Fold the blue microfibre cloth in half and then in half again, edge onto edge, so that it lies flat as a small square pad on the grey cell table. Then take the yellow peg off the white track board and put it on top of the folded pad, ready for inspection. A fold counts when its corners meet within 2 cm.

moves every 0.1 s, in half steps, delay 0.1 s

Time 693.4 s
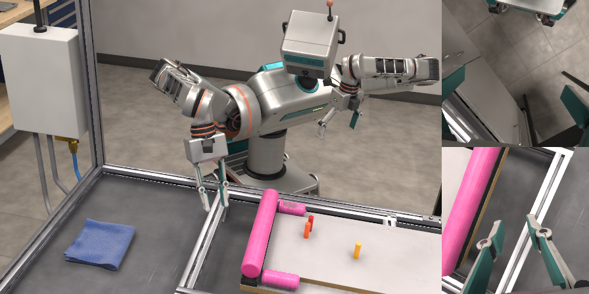C530 R502704528520592467408507463034e460660628 L605721657493599510585501552144e683672688

R636484474485474490500
R634486472482474488500
R633488470482474488500
R633494468482474488500
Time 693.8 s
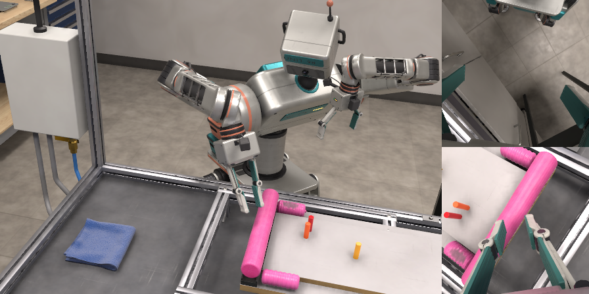C530 R525702523530588463415508448033e467659622 L605721657493599510585501552144e683673688

R635498468482474488497
R635504468480474486500
R633510466480472486500
R631514467480472486500
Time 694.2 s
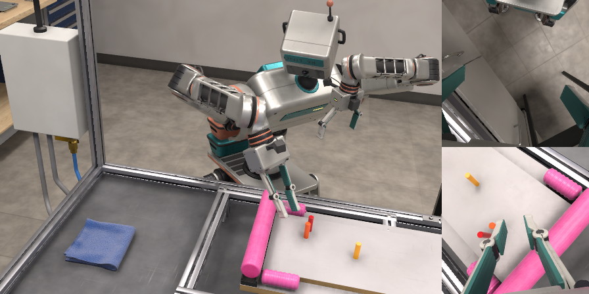C530 R548702518541582460424507435030e475660616 L605721657493599510585501552144e683673688

R631516467480472486500
R625518467480474486500
R619518468480476486500
R607520468480478486500
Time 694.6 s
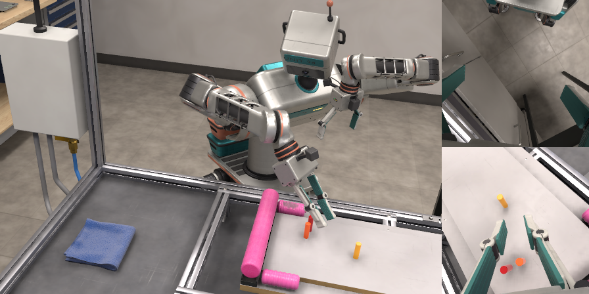C530 R570704513553575460436504423030e484664608 L605721657493599510585501552144e683673688

R597522471482480488500
R564516480487486492500
R533510488
hold
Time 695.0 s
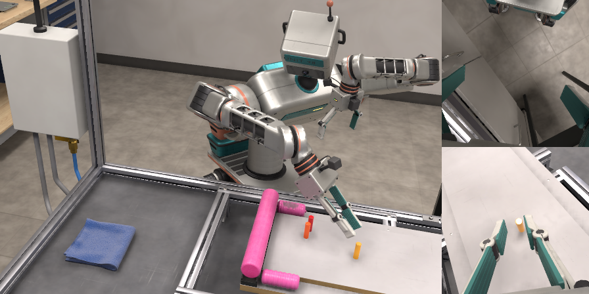C530 R585707509561568460445500417030e492669602 L605721657493599510585501552144e683673688

R500500498
hold
hold
hold
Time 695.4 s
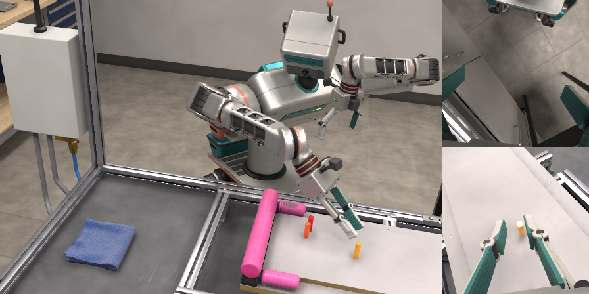C530 R586708509562567460445500416030e493669601 L605721657493599510585501552144e683673688

hold
R498498500
hold
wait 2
R505520493
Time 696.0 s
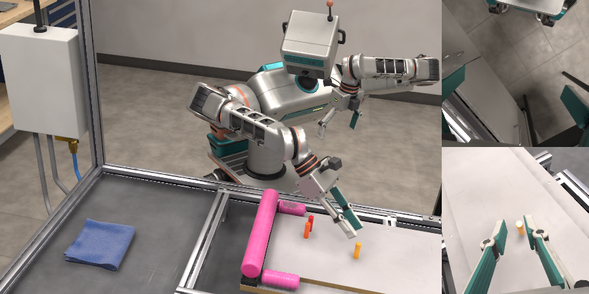C530 R585707509562567459445500416030e492669601 L605721657493599510585501552144e683673688

R512540484
R516558482e512530480
R516558484e508532481
R513548488
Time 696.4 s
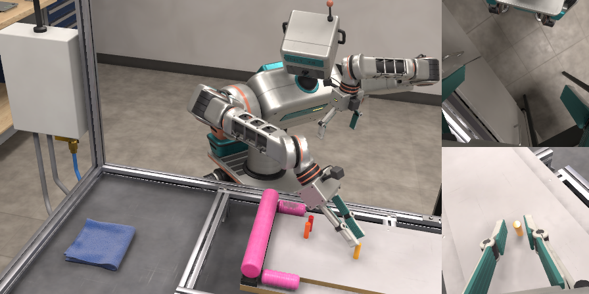C530 R587714507562567460445500416030e494672599 L605721657493599510585501552144e683673688

R509536493
R506524497
hold
hold
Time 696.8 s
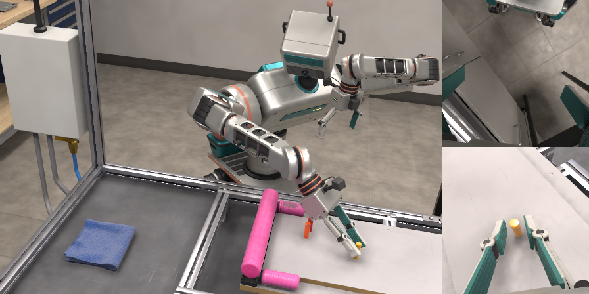C530 R589720505562567460445500416030e495676597 L605721657493599510585501552144e683673688

R500498500500500500492
hold
hold
hold
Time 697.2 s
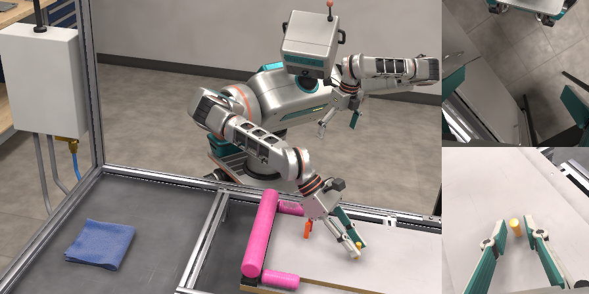C530 R589720505562567459445500416026e495676597 L605721657493599510585501552144e683673688

R500500500500500500478
hold
hold
hold
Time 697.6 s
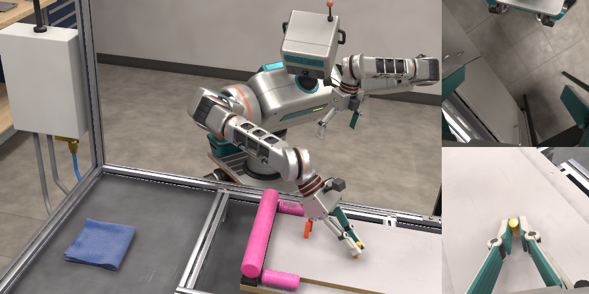C530 R589720505562567460445500416013e495676597 L605721657493599510585501552144e683673688

R500498500
R500486500
R500472500
R500458500
R500452500
R500442500
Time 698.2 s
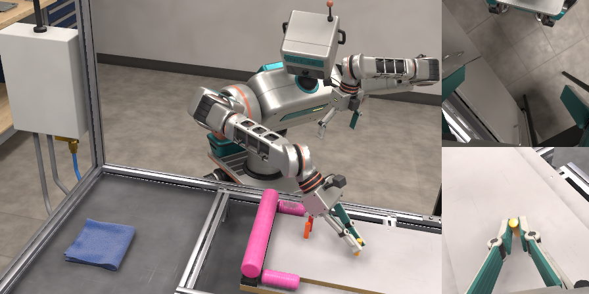C530 R589717505562567460445500416013e495674598 L605721657493599510585501552144e683673688

R500438500
R500450500
hold
hold
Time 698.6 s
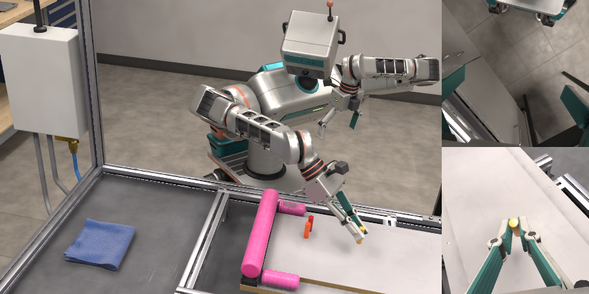C530 R589707505562567460445500416013e498671599 L605721657493599510585501552144e683673688

hold
hold
hold
hold
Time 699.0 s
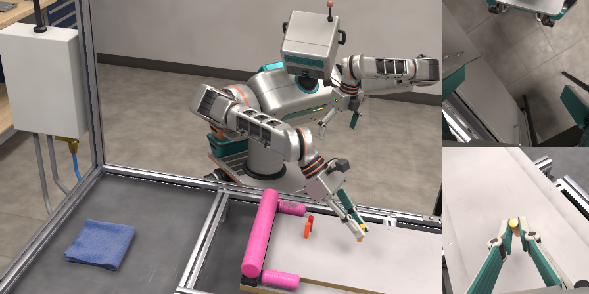C530 R589706505562567460445500416013e498671599 L605721657493599510585501552144e683673688

hold
R502502500
R502502500
hold
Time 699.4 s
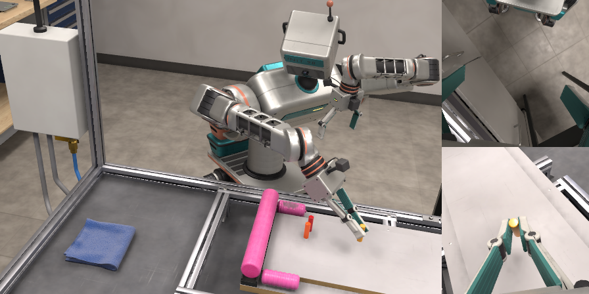C530 R589706505562567460445500416013e498671599 L605721657493599510585501552144e683673688

hold
hold
hold
R455494510502508502500
R410488520504516503500
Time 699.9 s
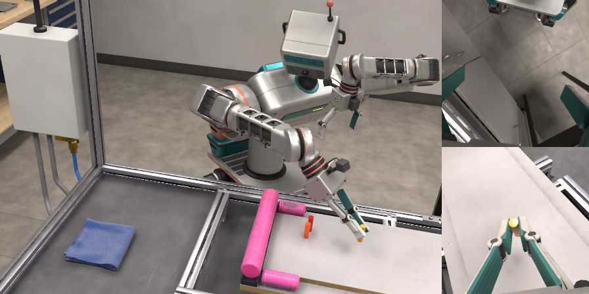C530 R589706505562567460445500416013e498671599 L605721657493599510585501552144e683673688

R372482527505522505500
R365484532507524507500
R367492532507524509500
R365498530507524507500
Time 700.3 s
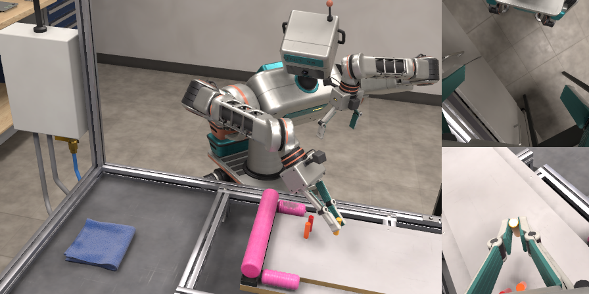C530 R572703509556569454437500423013e484666606 L605721657493599510585501552144e684673688

R363496530505524507500e412496554
R363498530505524507500e415502556
R365500530505526507500
R362502528505526505500
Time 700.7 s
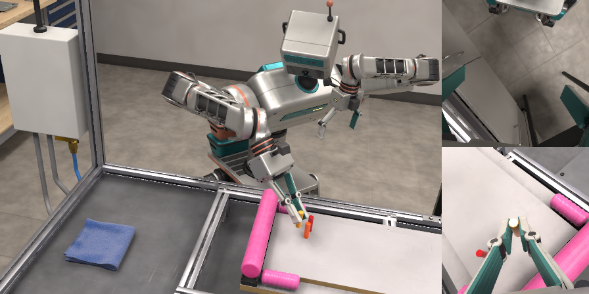C530 R549703514547572449426500432013e468665615 L605721657493599510585501552144e683673688

R363506530505526505500
R363510530503524504500
R365518530503524504500
R364522528503524504500
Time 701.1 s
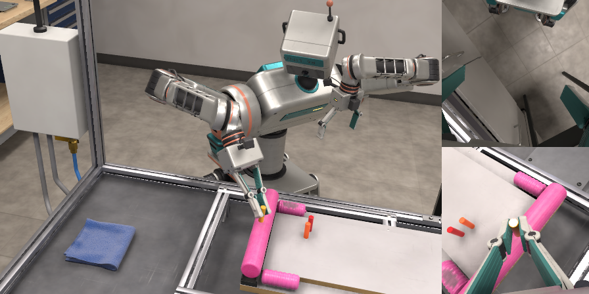C530 R525703519538573443417499444013e455668626 L605721657493599510585501552144e684673688

R364524528503526504500
R364526528503526504500
R364532528501524504500
R364538528501524504500
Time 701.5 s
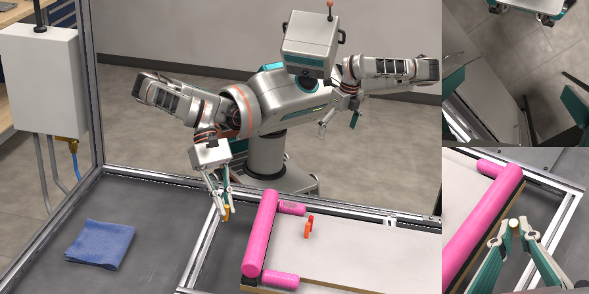C530 R503707524529574439410499456013e442675636 L605721657493599510585501552144e684673688

R364540528500524502500
R364542528500524502500
R364544528498524502500
R366548528498524502500
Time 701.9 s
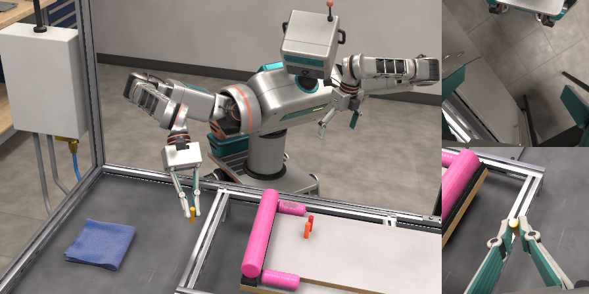C530 R480714528520573435405498468013e434680648 L605721657493599510585501552144e684673688

R370550527498522500500
R372552527498522500500
R374554527496520499500
R374556527496520499500
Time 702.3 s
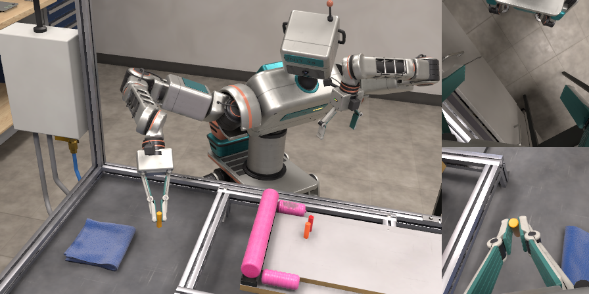C530 R458722533512572432402498481013e430682659 L605721657493599510585501552144e684673688

R378554526496520499500
R384554525496520499500
R392552524496518499500
R398550521496516499500e488526532
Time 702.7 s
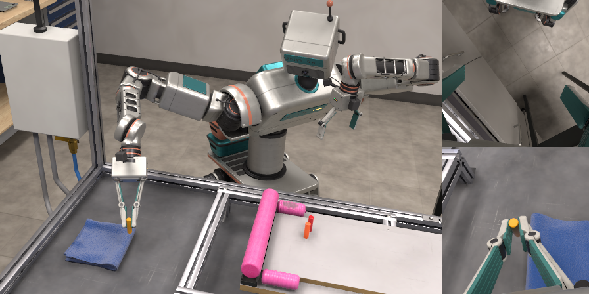C530 R437732537505570428400499492013e428684668 L605721657493599510585501552144e684673688

R402548521496516499500e489528526
R412544518496514499500e491528521
R439530514496510501500
hold
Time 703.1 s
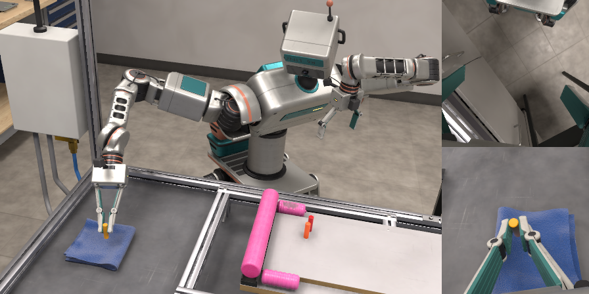C530 R420740541499568426400500501013e426689673 L605721657493599510585501552144e684673688

R490504503
R498500500
hold
hold
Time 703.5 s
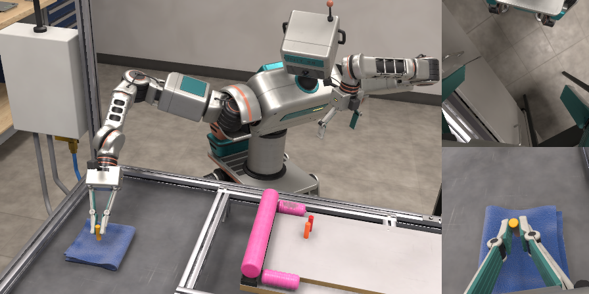C530 R417742542497567426400500503013e425690674 L605721657493599510585501552144e683673688

hold
hold
R502498500
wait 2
R500500500
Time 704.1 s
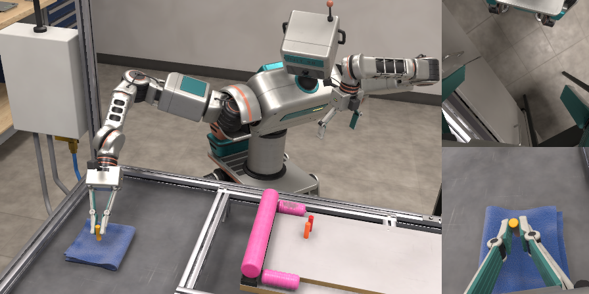C530 R417742542497567426400500503013e425690674 L605721657493599510585501552144e683673688

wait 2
R500514502
R499526504
R499534504
R500532502
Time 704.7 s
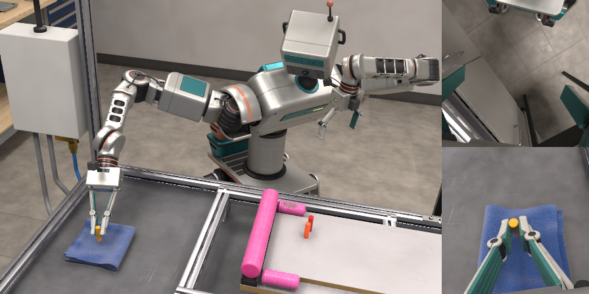C530 R417743542497567426400500503013e425690674 L605721657493599510585501552144e683673688

R500522502
hold
hold
hold
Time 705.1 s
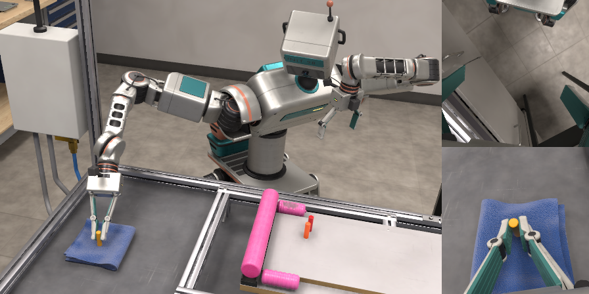C530 R417748542497567426400500503013e425691674 L605721657493599510585501552144e683673688

R500500500
hold
hold
R500502500
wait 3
R500500500500500500510
R500500500500500500504
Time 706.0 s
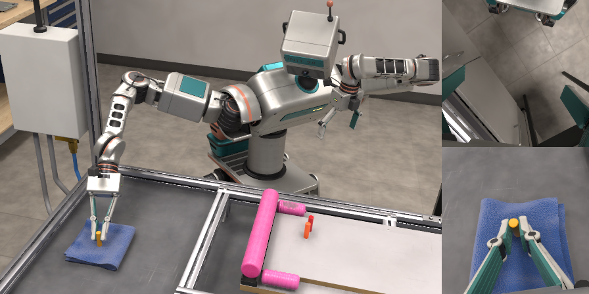C530 R417748542497567426400500503013e425691674 L605721657493599510585501552144e683673688

hold
hold
hold
hold
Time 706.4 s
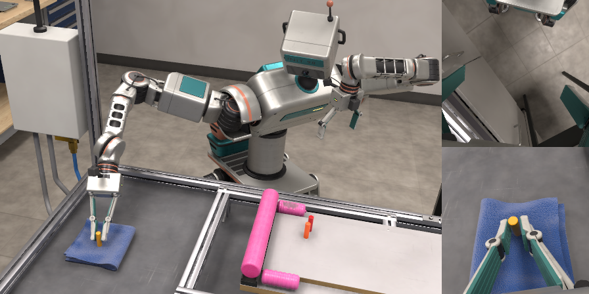C530 R417748542497567426400500503017e425691674 L605721657493599510585501552144e683673688

R500500500500500500511
hold
hold
hold
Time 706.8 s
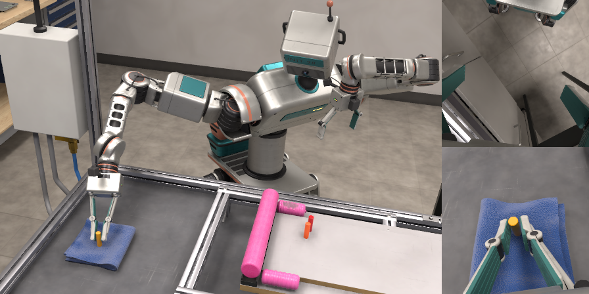C530 R417748542497567426400500503024e425691674 L605721657493599510585501552144e683673688

R500500500500500500510
hold
hold
hold
R500498500500500500504
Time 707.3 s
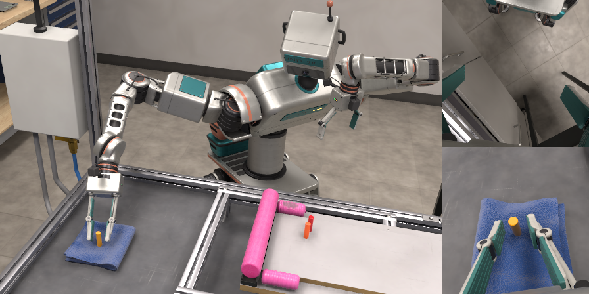C530 R417748542497567426400500503038e425691674 L605721657493599510585501552144e683673688

R499486504
R499472508500500500504
R499462510
R502458512500500500505
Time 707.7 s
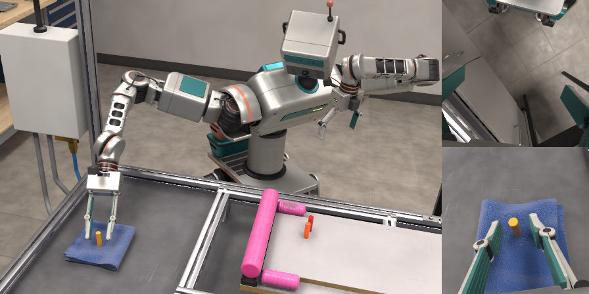C530 R416746543497567426400500503046e425691675 L605721657493599510585501552144e683673688

R501450510e504490514
R501442510500500500503e504488514
R501426508e505484509
R499416504
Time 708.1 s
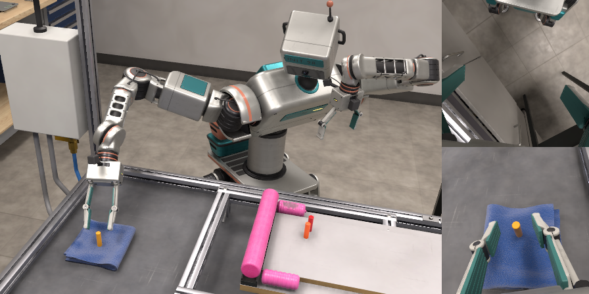C530 R417738545497567426400500503054e426689677 L605721657493599510585501552144e683673687

R498410502
R500412500
R502438500
R502468500500500500503
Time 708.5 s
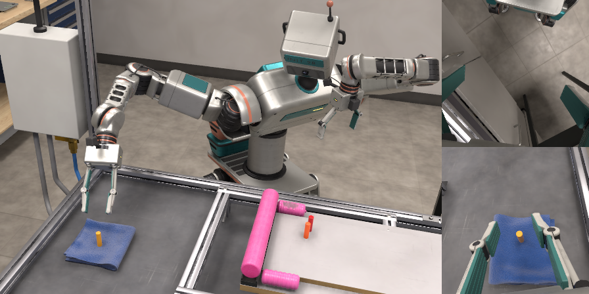C530 R416723545497567426400500504054e427684678 L605721657493599510585501552144e683673687

hold
hold
hold
hold
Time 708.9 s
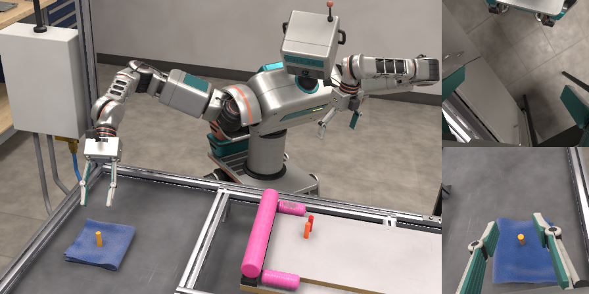C530 R417719545497567426400500504057e428682677 L605721657493599510585501552144e683673687

hold
hold
hold
hold
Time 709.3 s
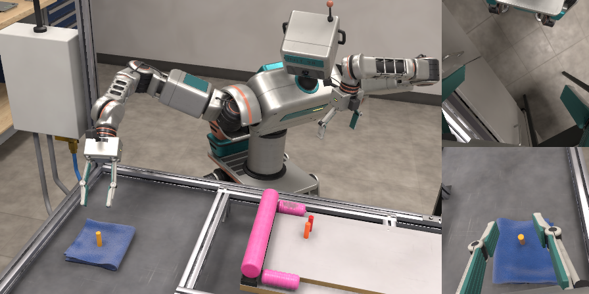C530 R417719545497567426400500504057e428683677 L605721657493599510585501552144e683673688

hold
hold
